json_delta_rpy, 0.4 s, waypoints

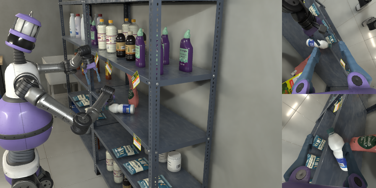R 549 -63 88, 21 71 -67, 89 14 43, 85. L 471 -34 257, 19 -20 -96, -92 31 -25, 55. Camera 10 -1708 729, 41 86 -31, 90 -44 -1

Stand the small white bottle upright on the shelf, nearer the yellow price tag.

{"right": {"position": {"x": 49.3, "y": 1.7, "z": -0.9}, "rotation": {"roll": -17.8, "pitch": -6.7, "yaw": 17.0}}, "left": {"position": {"x": 0.0, "y": 0.1, "z": 0.0}}}
